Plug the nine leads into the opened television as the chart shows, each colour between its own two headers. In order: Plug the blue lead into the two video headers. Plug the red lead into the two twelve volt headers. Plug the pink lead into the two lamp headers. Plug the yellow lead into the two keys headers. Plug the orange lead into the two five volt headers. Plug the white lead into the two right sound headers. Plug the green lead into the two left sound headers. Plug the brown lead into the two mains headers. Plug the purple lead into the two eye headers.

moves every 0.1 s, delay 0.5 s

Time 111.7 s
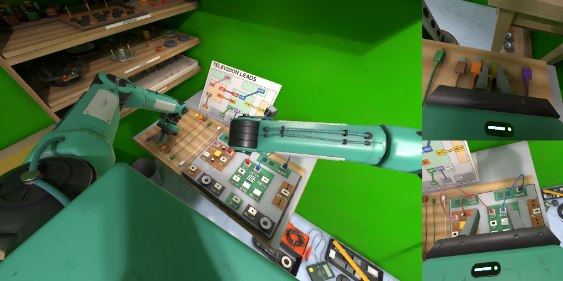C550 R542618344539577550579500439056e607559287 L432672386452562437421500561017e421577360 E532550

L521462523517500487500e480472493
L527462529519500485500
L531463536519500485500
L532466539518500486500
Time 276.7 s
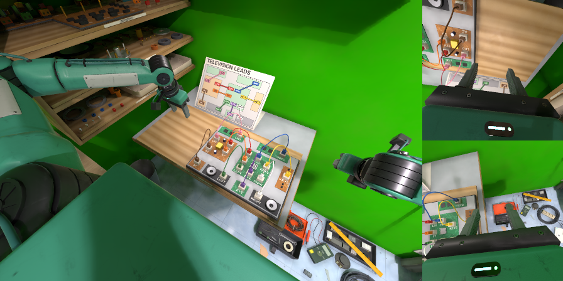C550 R609618320534577554584500446055e653552226 L469619387514597521416500554060e378552336 E532550

L500499498
hold
hold
hold
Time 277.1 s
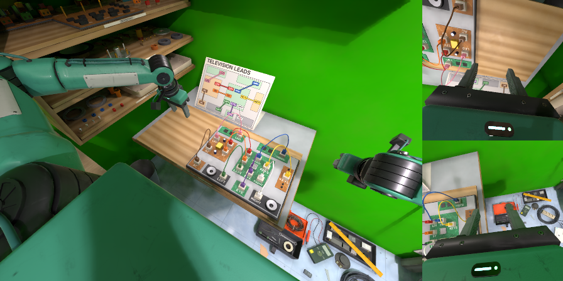C550 R609618320534577554584500446055e653552226 L469619387514597521416500554060e378552336 E532550

hold
hold
hold
hold
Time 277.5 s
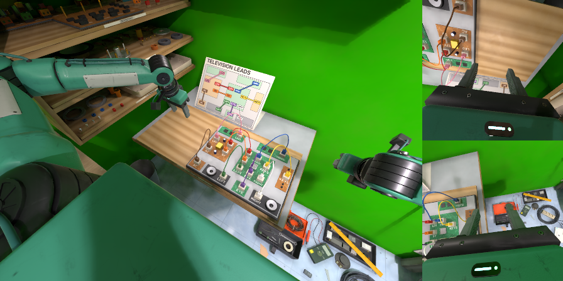C550 R609618320534577554584500446055e653552226 L469619387514597521416500554060e378552336 E532550

done
